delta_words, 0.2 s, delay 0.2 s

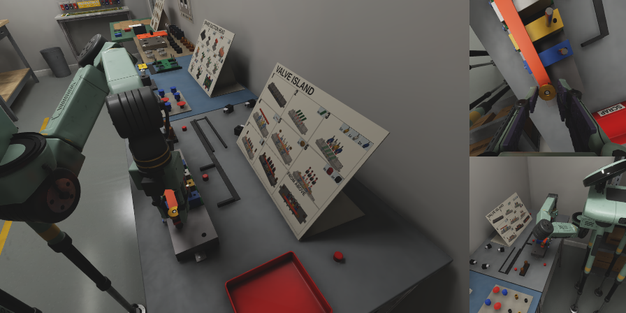R -161 421 328, 2 100 0, 100 -2 -2, 33. Base. Camera 517, -4 64 77, 100 6 0

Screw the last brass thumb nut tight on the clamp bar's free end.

R right 0 ccw 4 close 14
